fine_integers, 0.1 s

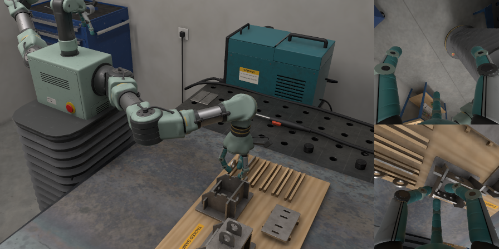R 20 -707 127, 2 2 -100, -99 11 -2, 30, tips 0 -21 147, 25 13 147, -18 10 146. L 347 288 330, 0 0 -100, 0 -100 0, 142, tips 0 82 147, 71 -41 147, -71 -41 147. Base. Camera -881 -1075 911, 72 44 -54, 53 -85 0
2013,-70651,12728,-20724,23221,77,3012,0,-2061,14651,2486,1289,14719,-1781,1030,14648,34678,28805,33017,-31413,-7,27,14210,0,8201,14657,7108,-4105,14653,-7108,-4104,14653,0,0,0

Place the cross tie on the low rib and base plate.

5760,-69776,16233,-16866,26198,66,2618,0,-2045,14721,1936,1095,14709,-1834,1007,14695,34743,28893,32977,-31429,-5,27,14210,0,8201,14657,7108,-4105,14653,-7108,-4104,14653,-6,-8,-3
